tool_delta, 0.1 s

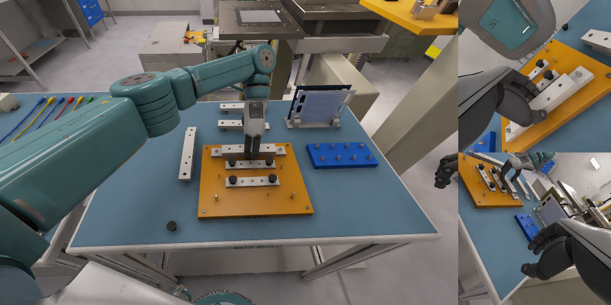R 417 308 168, -2 100 3, -46 -4 89, 29, tips 15 25 124, 23 68 125, 6 69 125. L 56 401 353, -1 100 -2, -4 2 100, 25, tips 15 -27 124, 24 -67 125, 6 -67 126. Base. Head 18 50. Camera 445, 0 77 64, 100 0 0

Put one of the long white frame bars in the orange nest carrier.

R500500500500500500501t500500500i500500500m500500500 L500500500500500500502t500502500i500499500m500498500 B500500500
